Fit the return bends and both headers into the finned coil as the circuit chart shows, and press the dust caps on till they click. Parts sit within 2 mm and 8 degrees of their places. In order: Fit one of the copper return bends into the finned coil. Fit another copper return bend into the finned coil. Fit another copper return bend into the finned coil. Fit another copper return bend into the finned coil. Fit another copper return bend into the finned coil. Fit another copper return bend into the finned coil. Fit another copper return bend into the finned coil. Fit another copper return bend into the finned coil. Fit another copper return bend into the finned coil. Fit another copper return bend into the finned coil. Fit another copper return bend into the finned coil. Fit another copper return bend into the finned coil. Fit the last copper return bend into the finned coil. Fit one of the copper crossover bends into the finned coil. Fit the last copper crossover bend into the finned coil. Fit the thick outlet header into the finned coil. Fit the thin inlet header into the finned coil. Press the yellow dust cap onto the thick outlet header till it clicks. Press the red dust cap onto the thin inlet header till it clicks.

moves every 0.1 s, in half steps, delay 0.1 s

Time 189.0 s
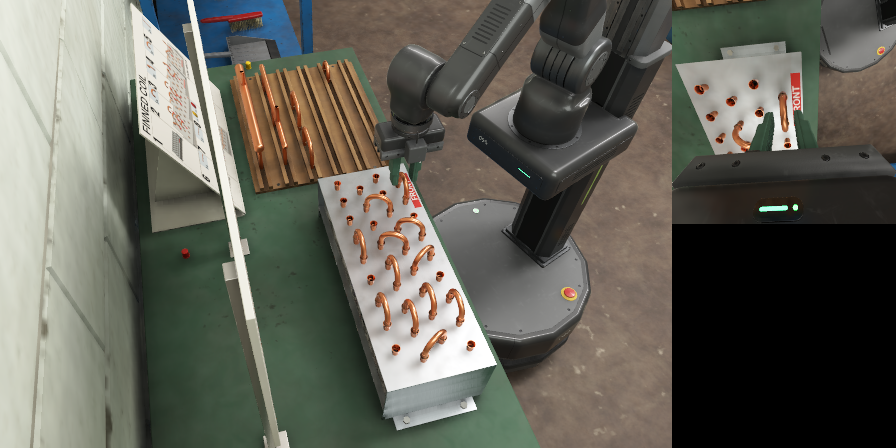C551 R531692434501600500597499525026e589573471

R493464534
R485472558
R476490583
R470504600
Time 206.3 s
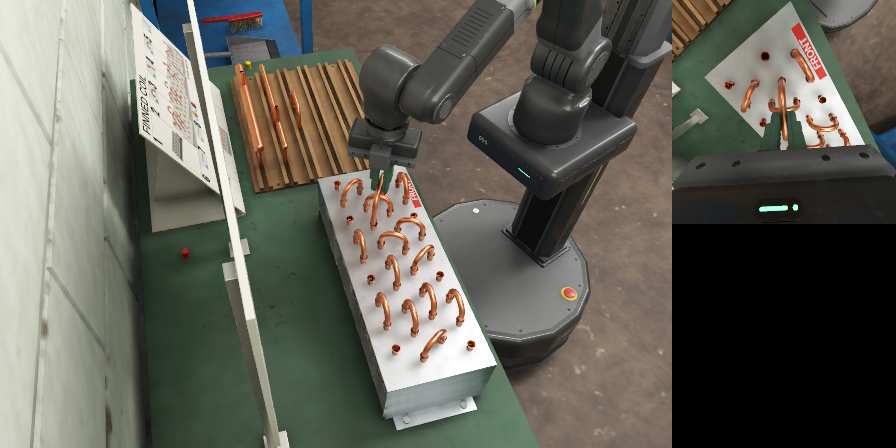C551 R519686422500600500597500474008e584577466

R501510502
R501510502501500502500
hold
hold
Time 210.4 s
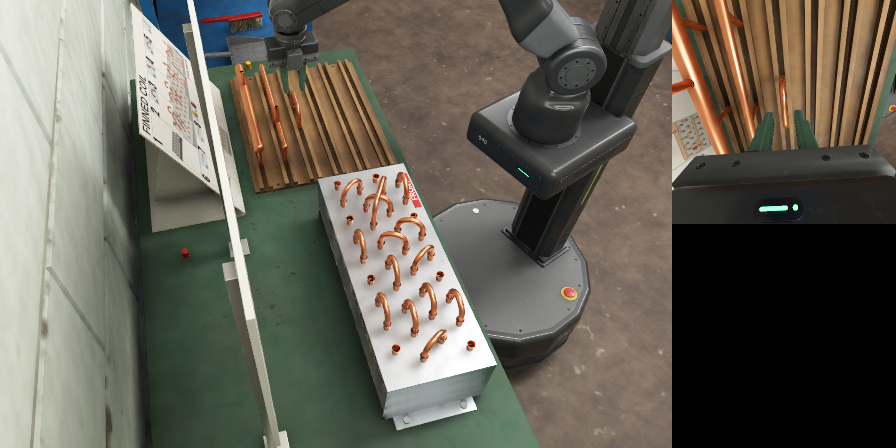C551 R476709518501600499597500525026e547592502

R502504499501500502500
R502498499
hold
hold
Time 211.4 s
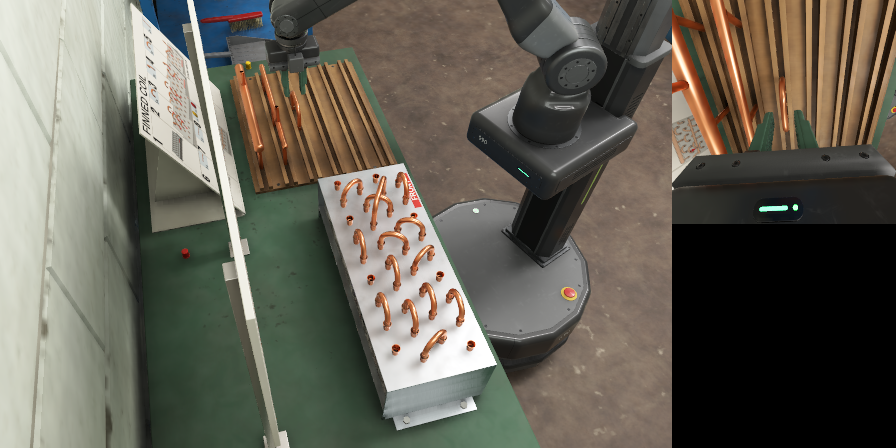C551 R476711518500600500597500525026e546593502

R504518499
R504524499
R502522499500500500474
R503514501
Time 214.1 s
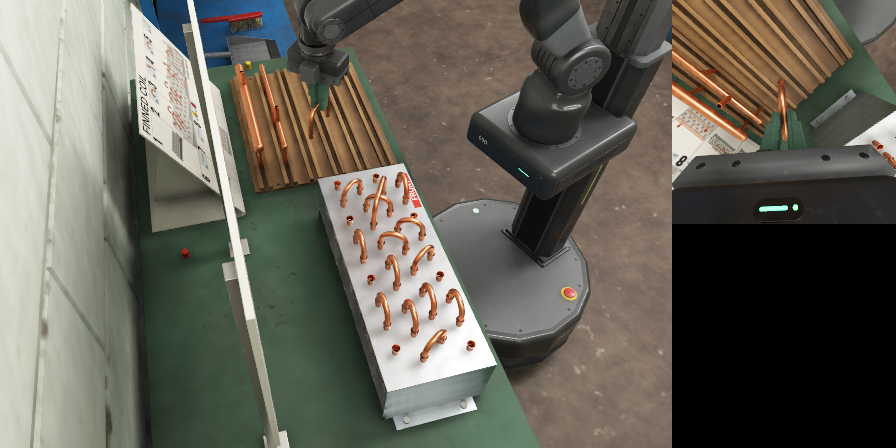C551 R493689479500600501587500450008e570578485

R529474439500536500500
R529474437500536500500
R529474437500536500500
R531476438498536501500
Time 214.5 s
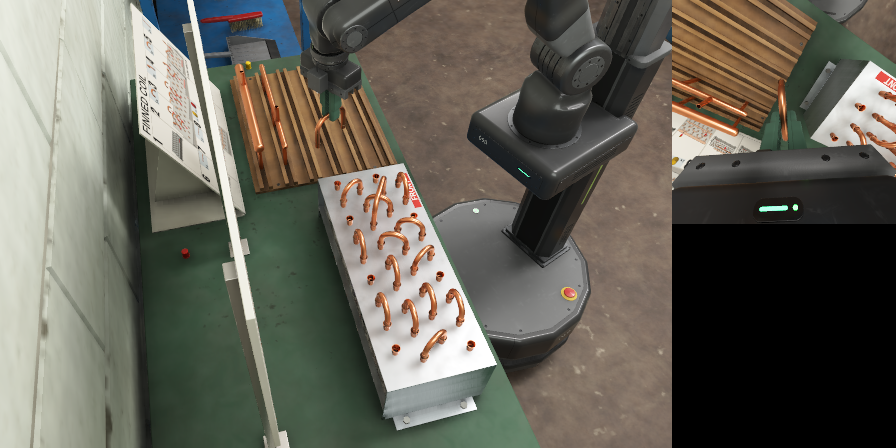C551 R498684465500600501570500428008e576576481

R531476438498536501500
R531478438500536500500
R529482437500536500500
R529486439500534500500
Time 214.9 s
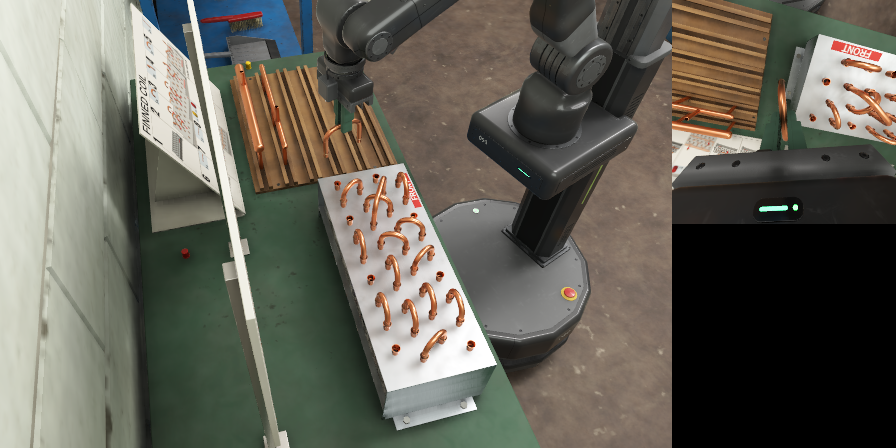C551 R504680453500600501551501414008e580575479

R527494446498532501500
R522506454498528501500
R515522471500518500500
R508530487500508500500
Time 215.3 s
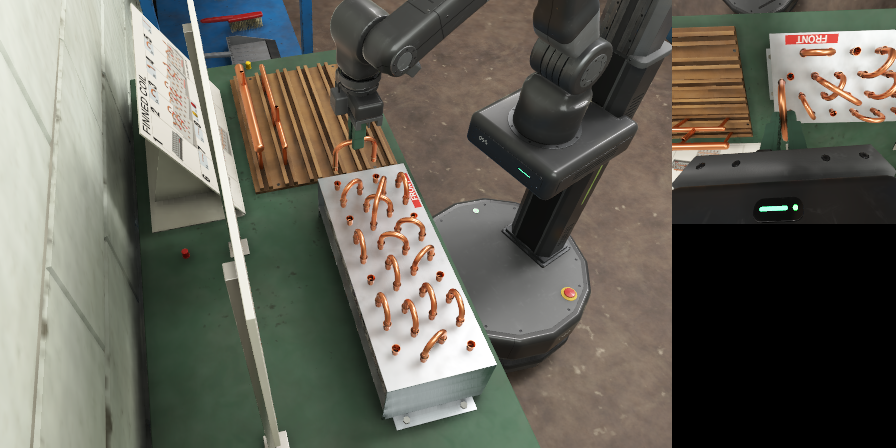C551 R509679441500600500529500404008e582575475

R503520497
R503506501
hold
hold
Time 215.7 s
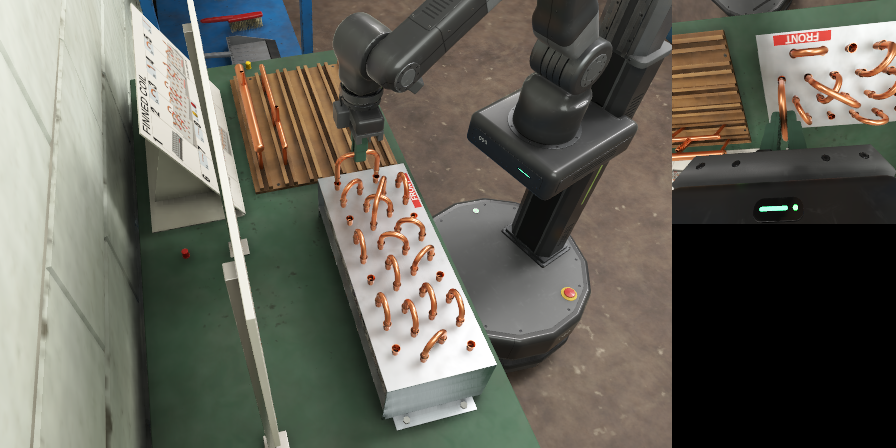C551 R510683439500600501526501403008e581576473

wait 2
R501498502
R501498504
R501500504
hold
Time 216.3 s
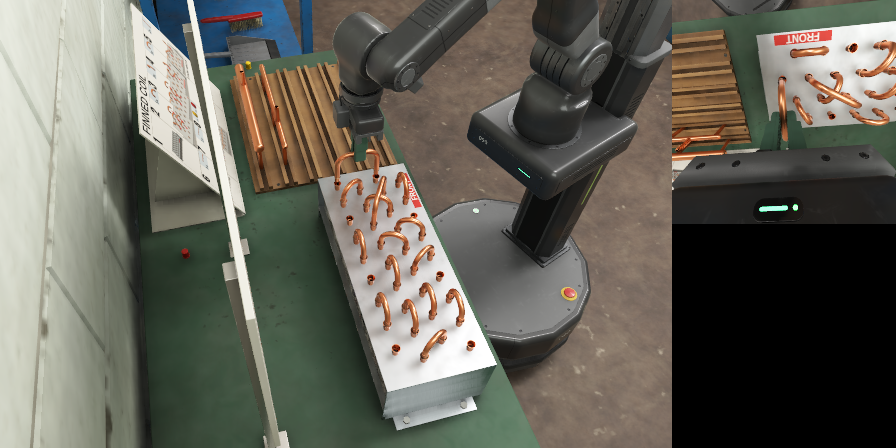C551 R510683439500600501526501403008e581576473

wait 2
R503500501
R502504499
R502508499
R503508501
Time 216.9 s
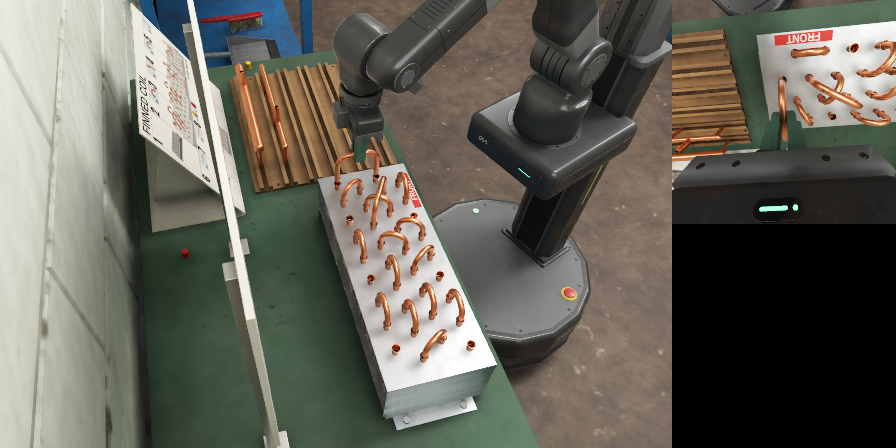C551 R510684439500600501526501403008e581576473

R501508502
R501508502
R503510501
R501510502
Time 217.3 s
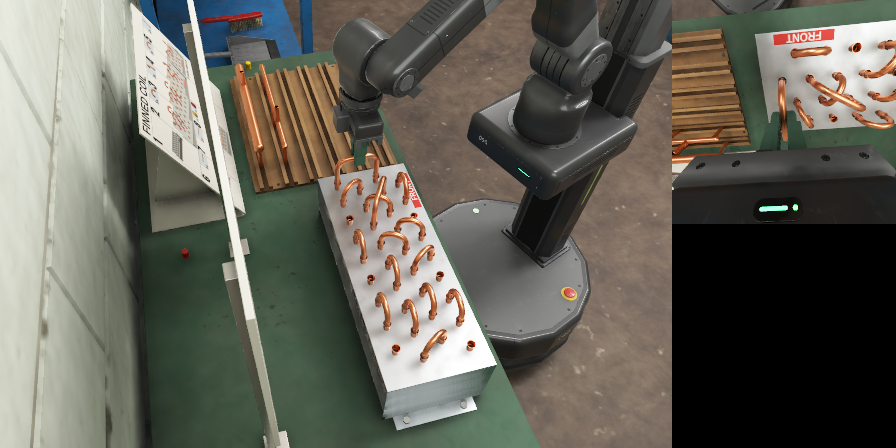C551 R510686439500600500526500403008e580576472

R501506502
hold
hold
R501498502
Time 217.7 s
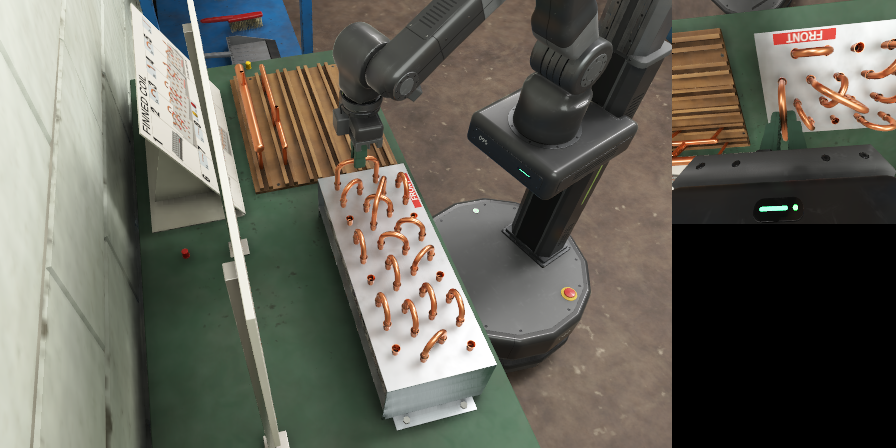C551 R510687439500600500526500403008e579577472

hold
hold
hold
R501498502500500500518
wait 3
R503500501
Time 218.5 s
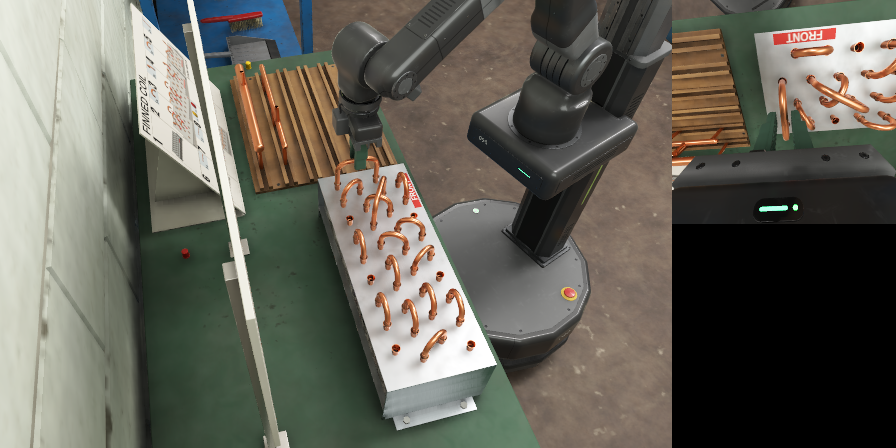C551 R510687440500600500526500403026e579577472

hold
R503492501
R501478502
R496466508500494500500
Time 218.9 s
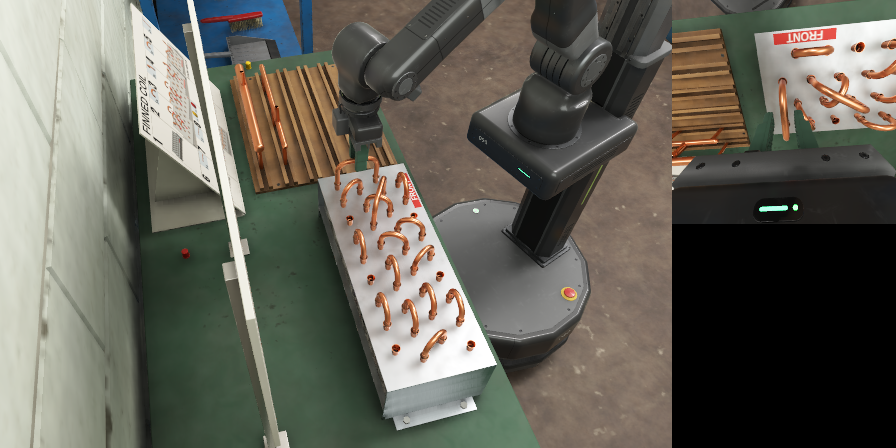C551 R510687440500600500526500403026e579577472

R484464521500486500500
R470470536500478500514
R460484548499470498500
R455496554499466498500
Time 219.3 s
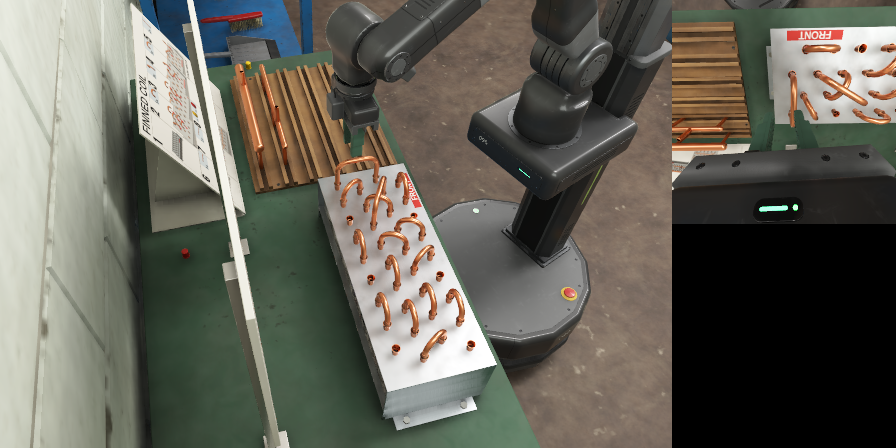C551 R505680445500600500538500407026e579576476

R454504556500464500500
R454506556500464500500
R454508555500464500500
R454512556500464500500
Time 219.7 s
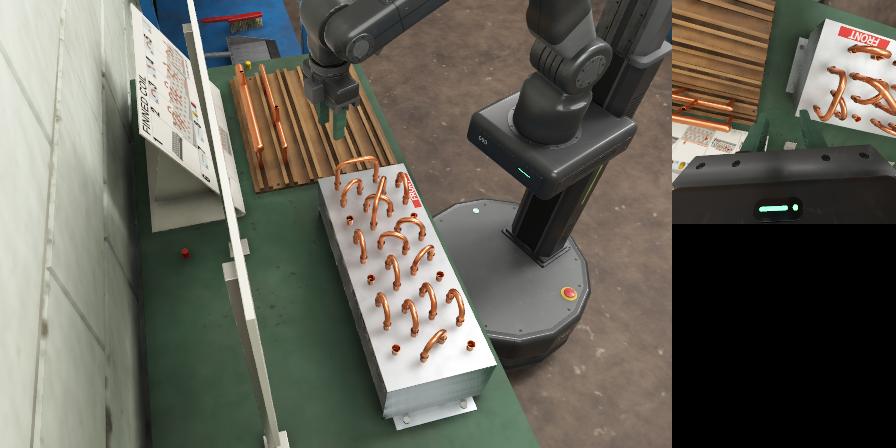C551 R496681455501600500558499419040e573578478

R454514556501464502500
R454514556501464502500
R454514555500464500500
R454514556500464500500
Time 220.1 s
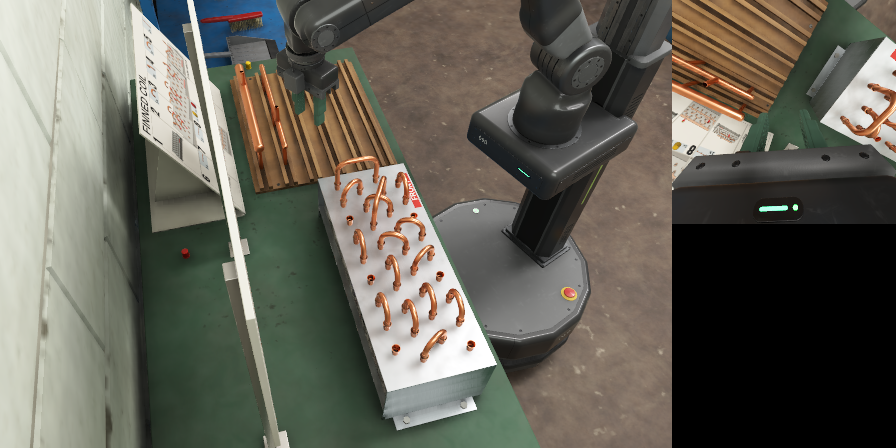C551 R484684469501600500580499440040e563582482

R454514556501464502500
R454514555501466502500
R455516554498466501500
R455516554498464501500
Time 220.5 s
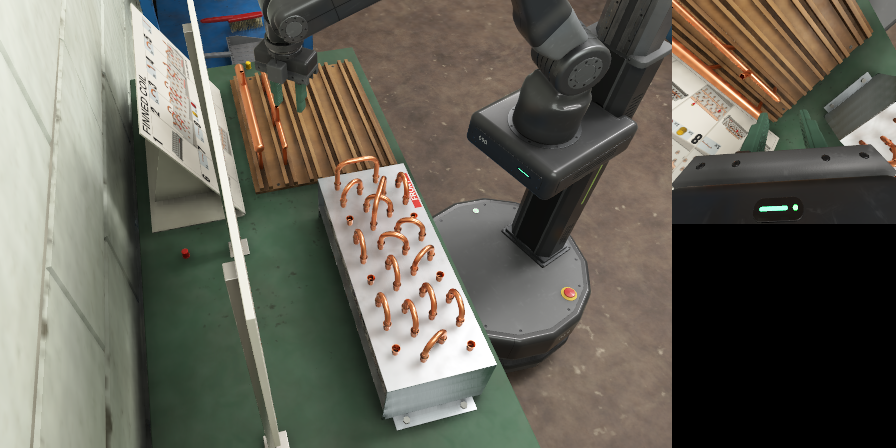C551 R475687479501600500592499460040e557586485

R454516556501464502500
R454516555501464502500
R455518554501464502500
R455520554501464502500
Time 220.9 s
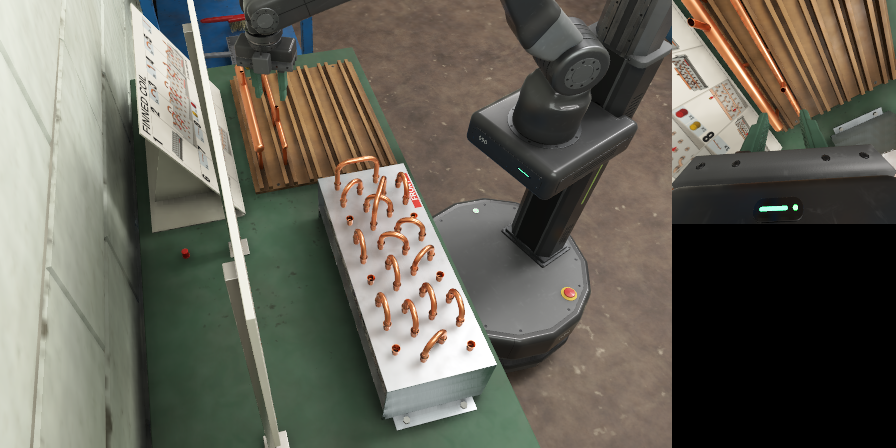C551 R465691491501600500599499486040e548592490

R455522554501464502500
R457528551500466500500
R460536548501468502500
R468542541499474503500
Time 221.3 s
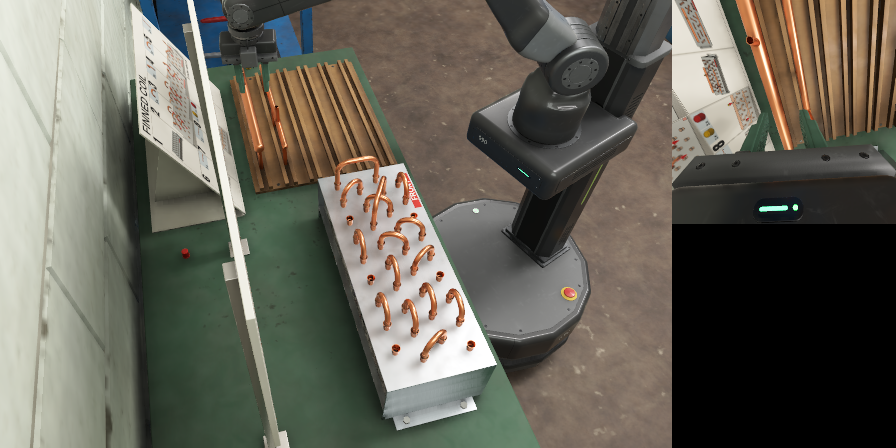C551 R453698504501600500599499516040e537603496

R485540522499486503500
R496534508501494502500
R502516499
hold
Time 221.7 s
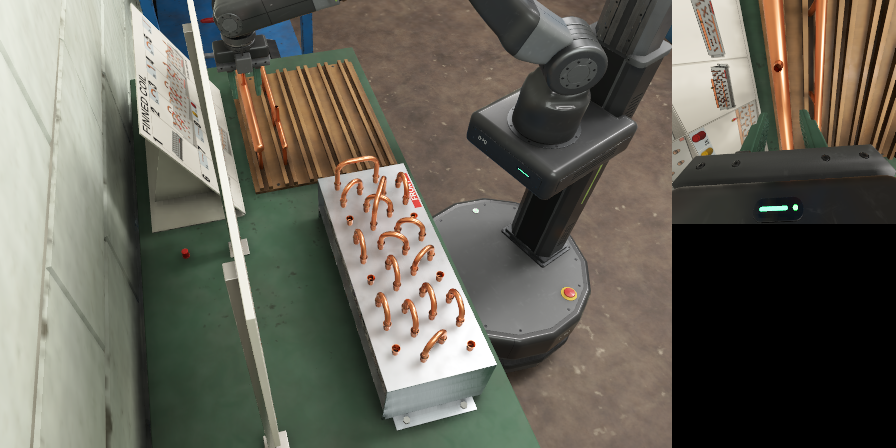C551 R450706509500600500597500526040e533607497

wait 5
R504498499
hold
hold
hold
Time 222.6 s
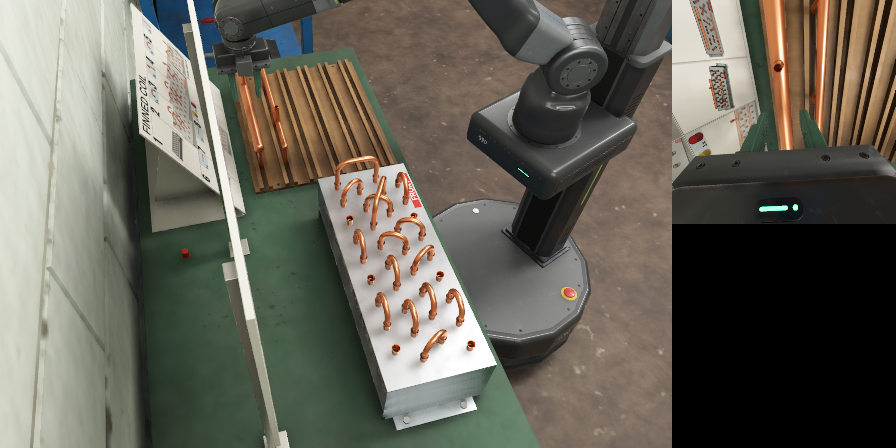C551 R450706508500600500597500526040e533607497

R502510499
R502524499
R502532499
R502530499500500500460
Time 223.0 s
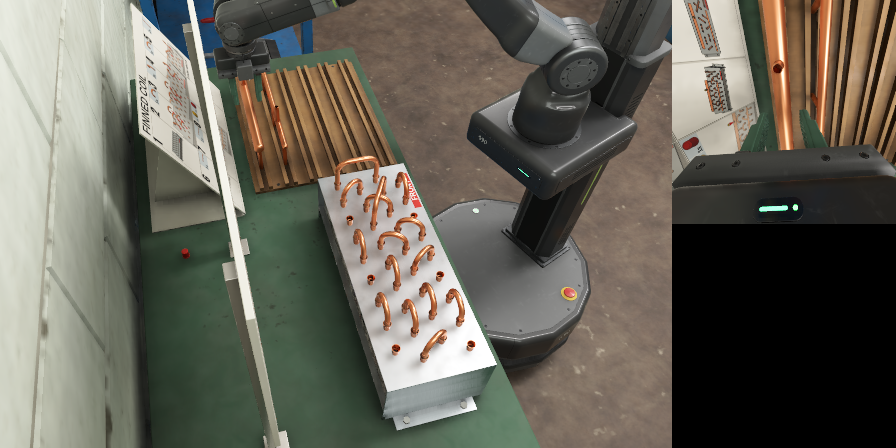C551 R450709508500600500597500526040e532608497

R504522499
R504510499
hold
hold
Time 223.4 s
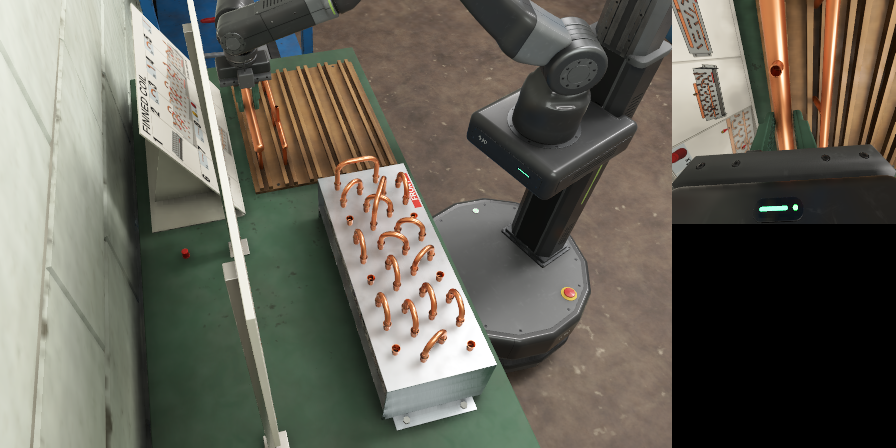C551 R450714508500600500597500526022e531610497

hold
hold
R502480499
R503460497
R512440479499500498500
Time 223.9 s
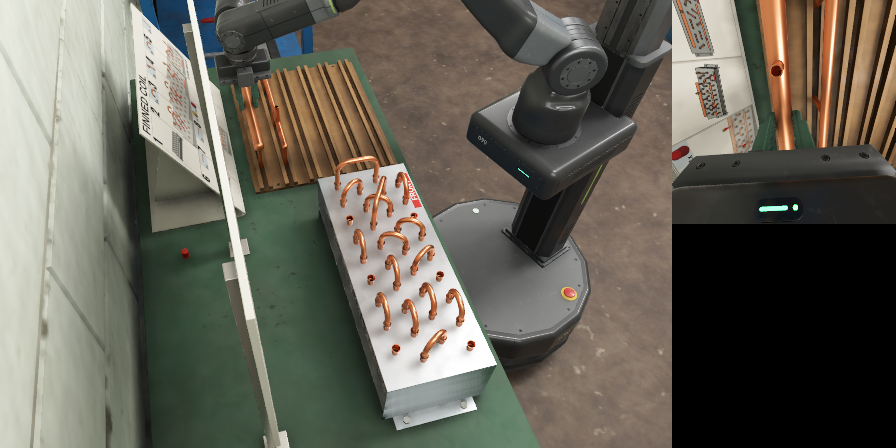C551 R450711508500600500597500526021e531610497

R521432457501498496500
R531438432502498495500
R540452416504498494500
R544458408504498494500
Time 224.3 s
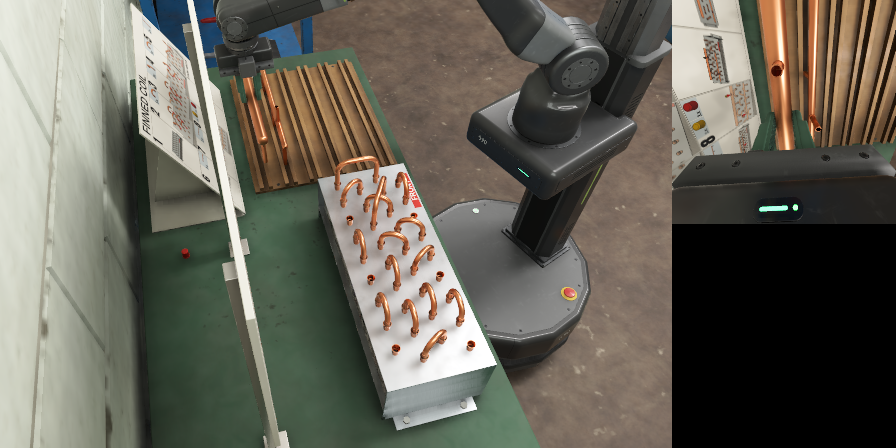C551 R456698495503600502596496527021e539601490

R545460406502498495500
R545462406503498497500
R545464406504498499500
R545466406504498499500
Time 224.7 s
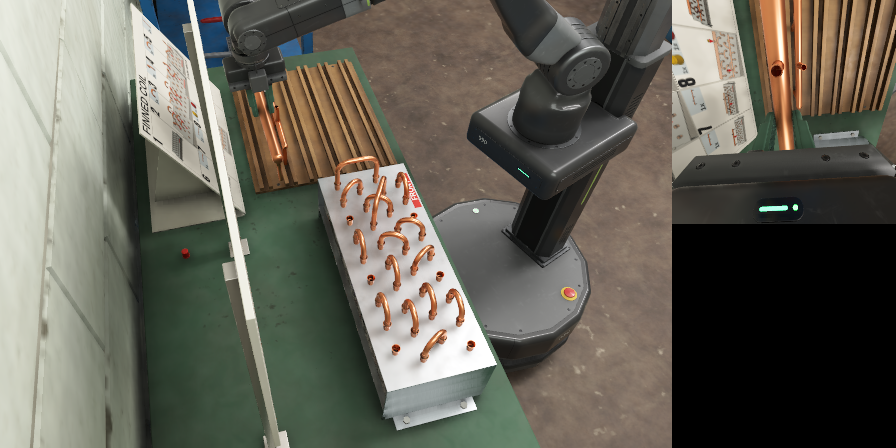C551 R464691477506600504596493528021e544597483

R547468405
R549470404502500499500
R550472406502502499500
R550472406
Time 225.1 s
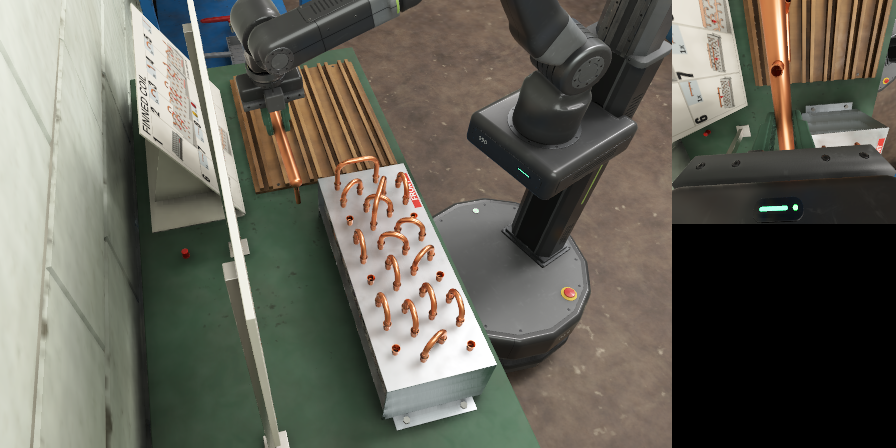C551 R475684454506600507596492527021e555591472

R551474405500502500500
R551476405500504500500
R551476405498504501500
R551476405
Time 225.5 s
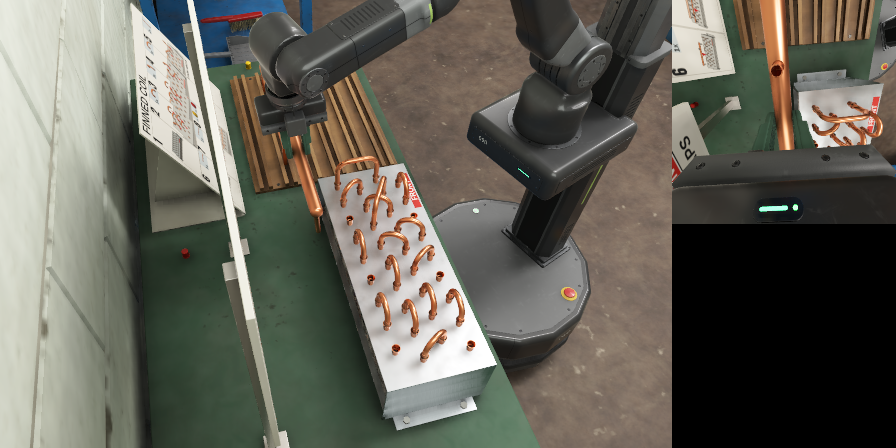C551 R485679433506600507597492525021e562589464

R551476405499502503500
R550478406497502503500
R551478405
R552480407495500504500
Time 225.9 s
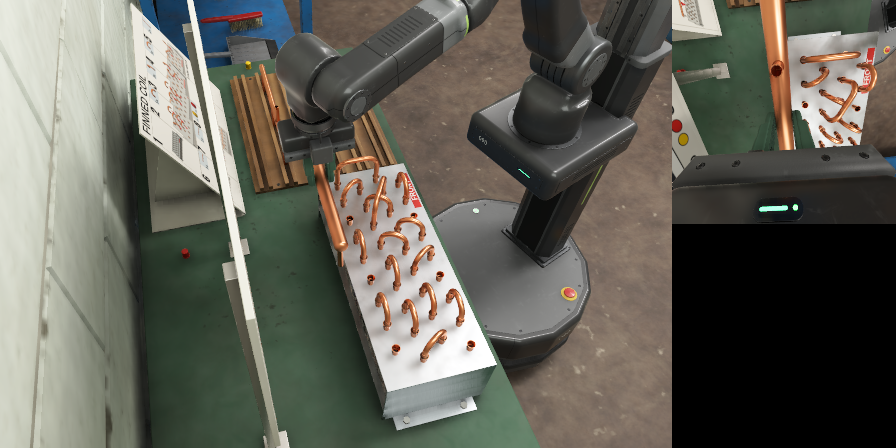C551 R494675415504600505597494524021e567588458

R554486407495500504500
R557488408495500504500
R560494411495498504500
R556508425495498504500
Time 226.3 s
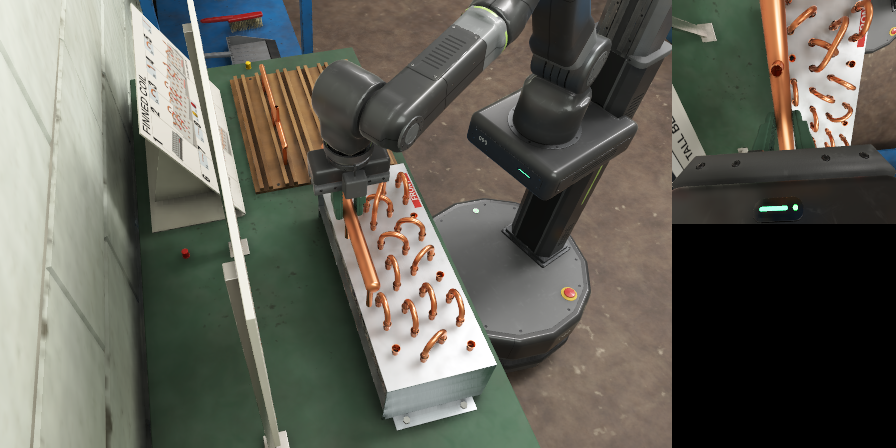C551 R506673395501600503597498524021e574589451

R549522440
R530532466
R514534486498498501500
R503522501
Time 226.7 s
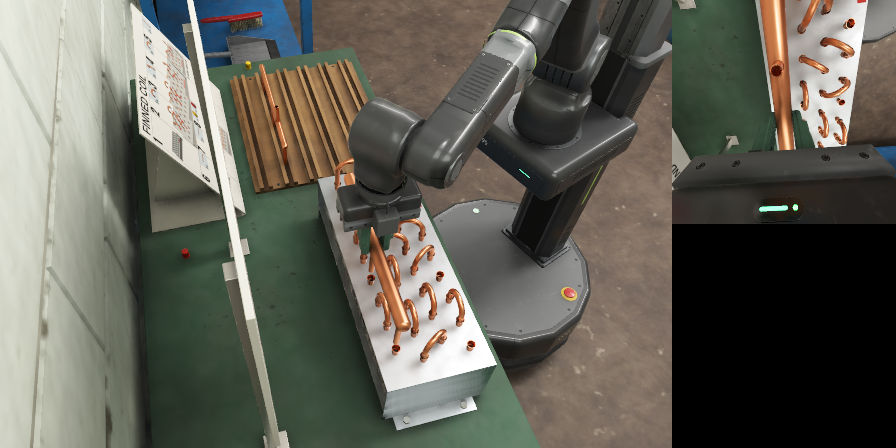C551 R515678383500600501597500525021e578591445

R501506502498500501500
hold
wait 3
R499498504
R498498507
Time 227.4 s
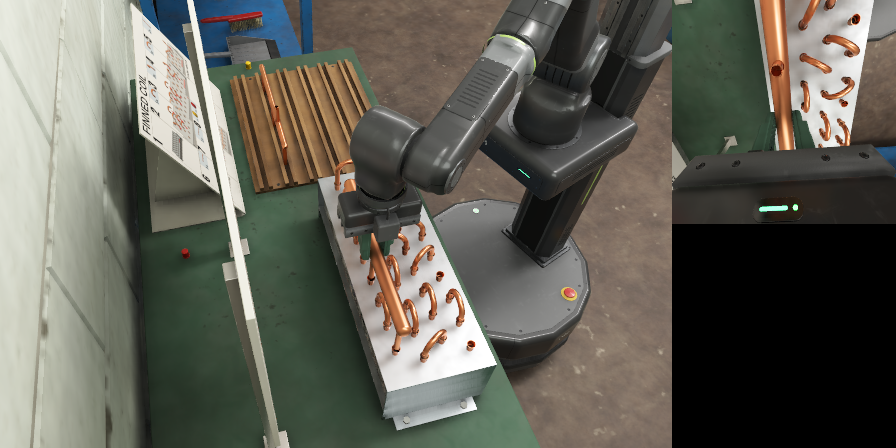C551 R515681383500600500597500525021e578591444

hold
hold
hold
R501500502
R501504502
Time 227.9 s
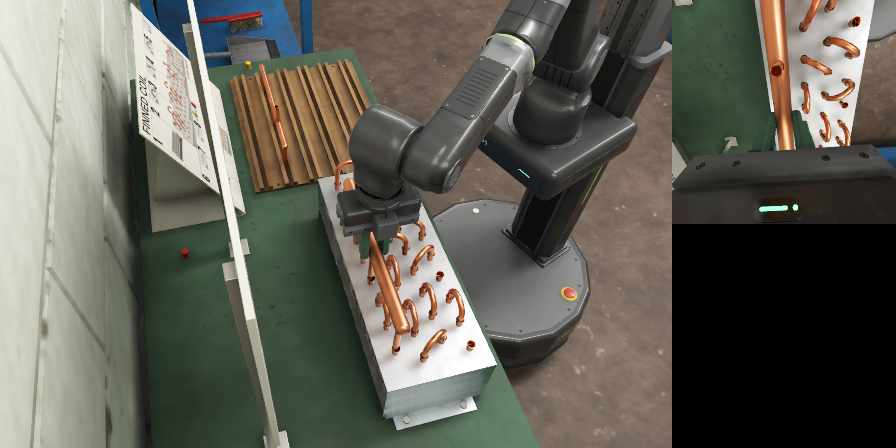C551 R514681384500600500597500525021e578591444

R501506502
R501508502
R501508502
R501508504
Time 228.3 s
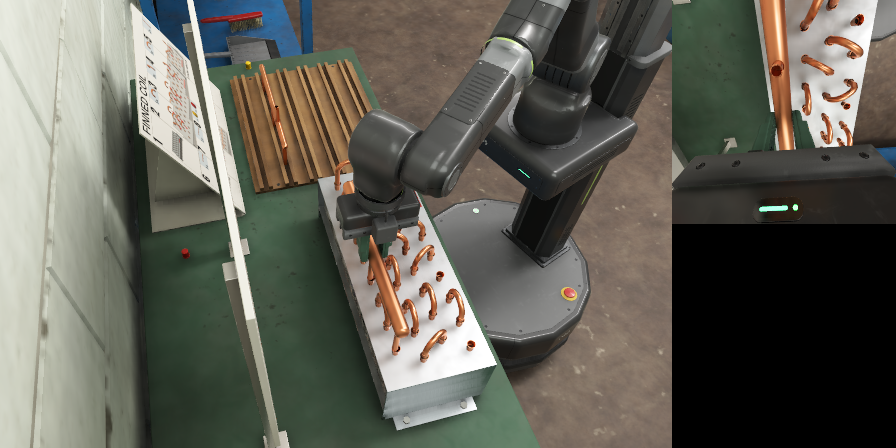C551 R514683384500600500597500525021e577591444

R501508504
R501510502
R501506502
hold
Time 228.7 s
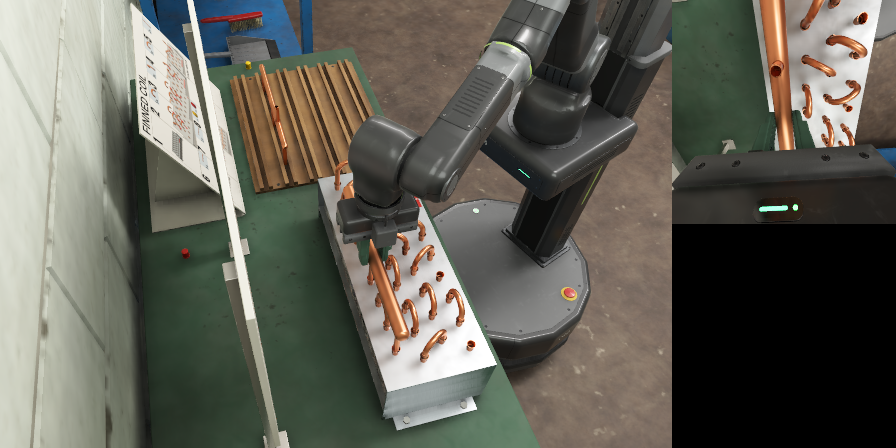C551 R514685384500600500597500526021e577592443

hold
R501498502
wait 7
R501498502500500500519
hold
hold
hold
hold
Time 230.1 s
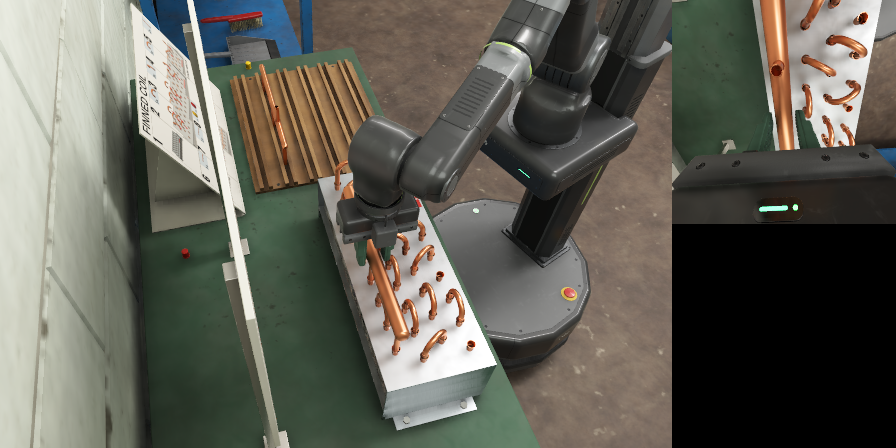C551 R514685384500600500597500526040e577592443

hold
R501494502
R501480504
R499464509
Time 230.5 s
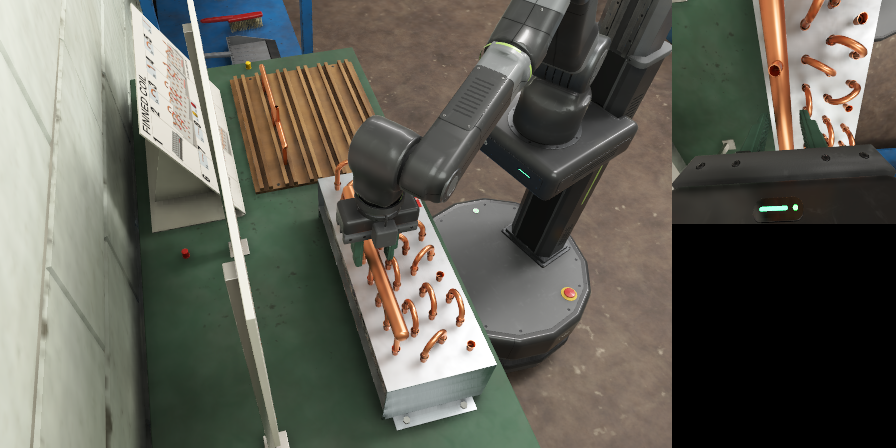C551 R514684384500600500597500526040e577592444

R494454530499498498500
R488456555499498496490
R480468581
R473484599499500498500
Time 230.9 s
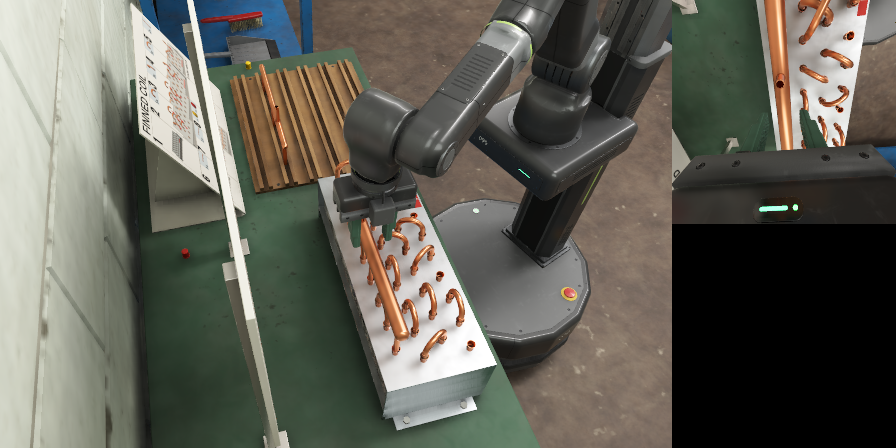C551 R513676389501600500596499526040e578588449

R470496606
R465504606
R460510603502500499500
R458514602
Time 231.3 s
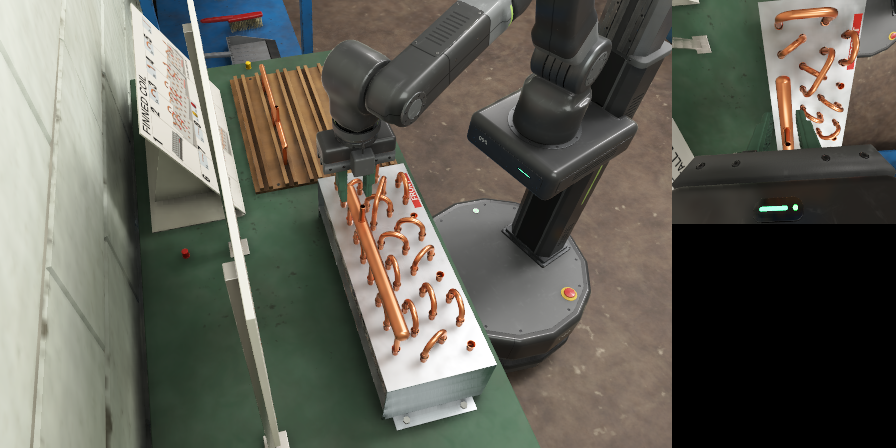C551 R505675414502600499596498526030e576582462

R458514602
R458514602
R457514600502500499500
R457514600
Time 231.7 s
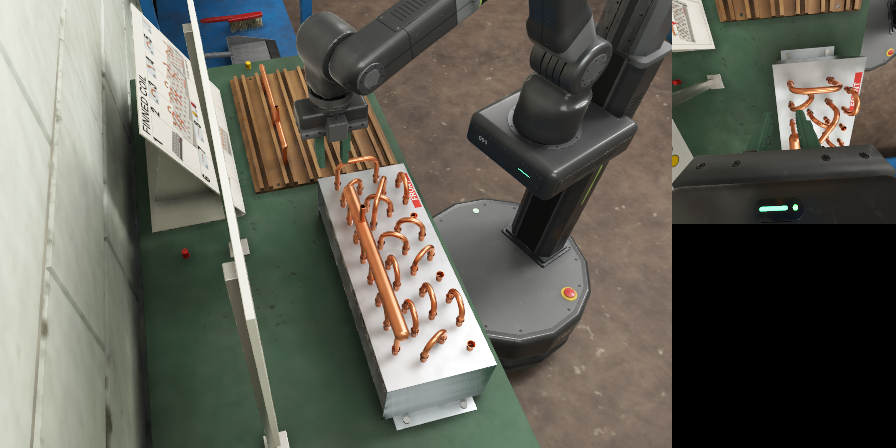C551 R497678433503600499596498526030e572581468

R457514600
R459514599
R459516599
R457516600
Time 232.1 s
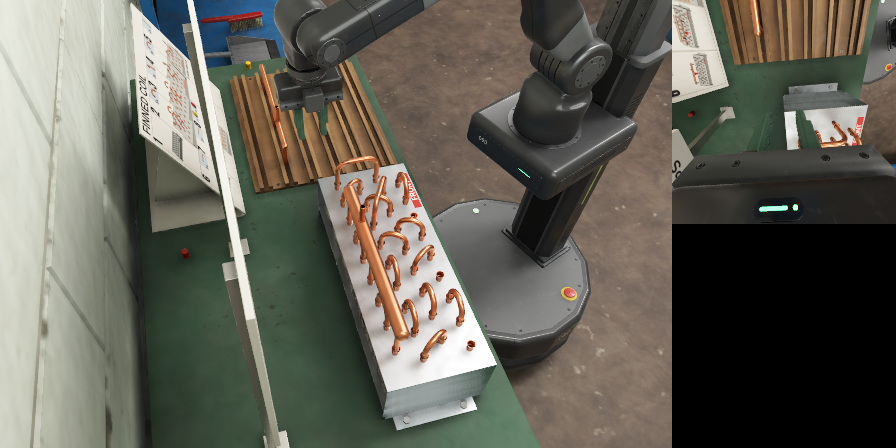C551 R486682457503600500596497527030e564583478

R457516600501502502500
R459516599
R459516599
R458520598501500502500
